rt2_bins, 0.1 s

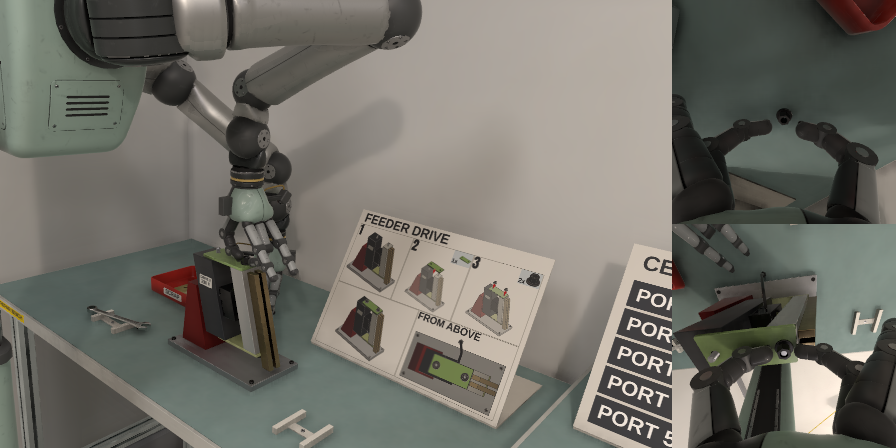R 348 -94 206, 0 0 -100, 3 -100 0, 22, tips 0 -21 129, 23 103 129, 0 18 131, -23 101 131. L 534 53 24, -2 -1 -100, 82 58 -2, 24, tips 0 22 129, 23 -102 129, 0 -20 131, -23 -102 129. Base. Camera -307 -938 598, 70 66 -28, 70 -71 6

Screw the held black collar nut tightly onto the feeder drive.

0 128 128 128 128 128 167 211 128 128 128 128 128 128 128 128 128 128 128 128 128 128 128 128 128 128 206 128 128 128 128 128 128 128 128 128 128 128 128 128 128 128
